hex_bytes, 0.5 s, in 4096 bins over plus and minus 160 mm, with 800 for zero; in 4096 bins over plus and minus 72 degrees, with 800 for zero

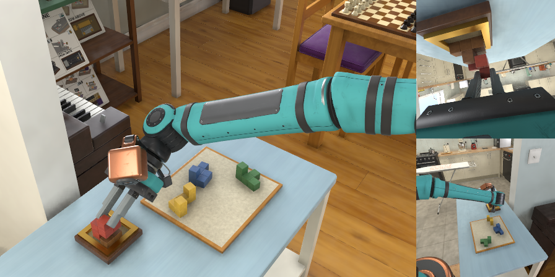R -186 714 624, -51 51 -69, 80 0 -59, 20. Camera 808, 2 63 78, 100 -2 0

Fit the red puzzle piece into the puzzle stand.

86A80583D800800800E85
